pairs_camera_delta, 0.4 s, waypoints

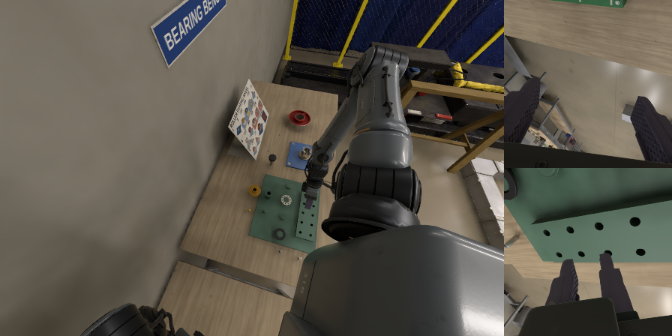R 272 173 805, 1 83 56, 39 -52 76, 25. L -114 453 346, 33 86 38, 52 -51 69, 94. Base. Head -66 60. Camera 1765, 0 -50 -87

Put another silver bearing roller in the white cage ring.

R: position x=-24 y=+98 z=-46 rotation rx=-7.3 ry=+23.1 rz=+12.9 | L: position x=+0 y=+0 z=+0 | head pan=+0.1 tilt=+0.0
